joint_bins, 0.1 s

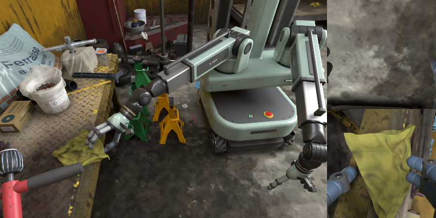R joints 57 83 99 15 -20 -16, 465 -776 446, 56 -70 -44, 27 -35 90, 65, tips 0 -42 146, 12 40 146, -12 41 147. L joints -20 72 157 0 -72 110, 566 -18 196, 0 0 -100, 0 -100 0, 126, tips 0 75 145, 12 -74 147, -12 -74 147. Torso joints 106. Camera 916 -546 1024, -73 3 -68, 8 100 -4

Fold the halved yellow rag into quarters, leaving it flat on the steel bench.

126 127 132 123 129 134 137 128 128 128 128 128 128 128 128 128 128 128 128 128 128 128 255 128 128 128 128 128 128 128 128 128 128
